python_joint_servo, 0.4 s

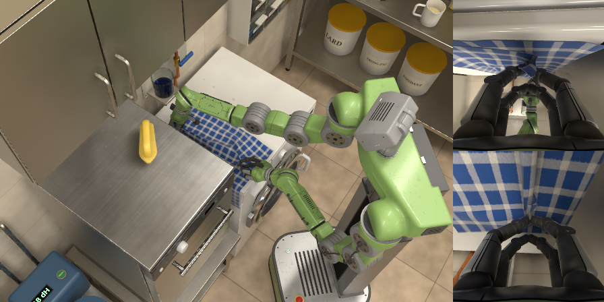R joints 33 53 12 24 152 91 69, 631 -567 886, 17 -14 -98, 63 78 0, 0, tips 18 -4 147, 18 11 146, -18 5 147, -18 -5 147. L joints -66 -2 22 83 146 55 97, 379 -320 894, 55 -64 -54, 76 65 0, 0, tips 18 6 148, 18 -10 148, -18 -4 147, -18 6 147. Torso joints 730. Camera 664 680 2802, -10 -49 -87, -99 16 3
right.servo_j([0.584, 0.920, 0.213, 0.418, 2.653, 1.585, 1.197])
right.gripper.move(0.000)
right.move_thumb(0.018, -0.004, 0.147)
right.move_index(0.018, 0.011, 0.146)
right.move_middle(-0.018, 0.005, 0.147)
right.move_ring(-0.018, -0.005, 0.147)
left.servo_j([-1.149, -0.037, 0.375, 1.444, 2.557, 0.963, 1.700])
left.gripper.move(0.000)
left.move_thumb(0.018, 0.006, 0.148)
left.move_index(0.018, -0.010, 0.148)
left.move_middle(-0.018, -0.004, 0.147)
left.move_ring(-0.018, 0.006, 0.147)
torso.move(0.730)

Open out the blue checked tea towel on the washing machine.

right.servo_j([0.580, 0.923, 0.200, 0.419, 2.661, 1.563, 1.201])
right.move_thumb(0.018, 0.019, 0.132)
right.move_index(0.018, -0.022, 0.127)
right.move_middle(-0.018, -0.027, 0.125)
right.move_ring(-0.018, 0.027, 0.126)
left.servo_j([-1.145, -0.034, 0.374, 1.438, 2.555, 0.971, 1.702])
left.move_thumb(0.019, -0.020, 0.132)
left.move_index(0.018, 0.027, 0.125)
left.move_middle(-0.018, 0.030, 0.124)
left.move_ring(-0.018, -0.027, 0.125)
